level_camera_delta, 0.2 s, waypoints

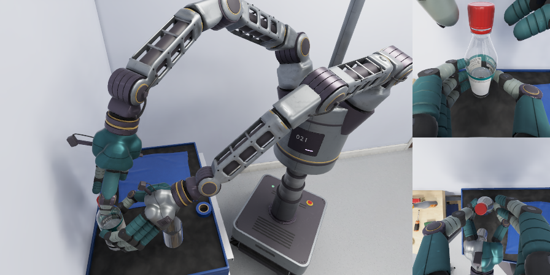R -284 589 461, -29 93 -23, -22 17 96, 73, tips 0 -41 232, 37 51 241, 0 60 235, -37 124 232. L -288 733 459, -88 43 -19, -21 0 98, 64, tips 0 47 231, 37 -43 234, 0 -46 234, -37 -44 234. Camera 834, 1 61 79, 100 -2 0

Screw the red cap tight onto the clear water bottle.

R504502501500496490499t500500499i500496498m500499500r500500500 L499503501500500500485t500481495i500510498m500513497r500511498
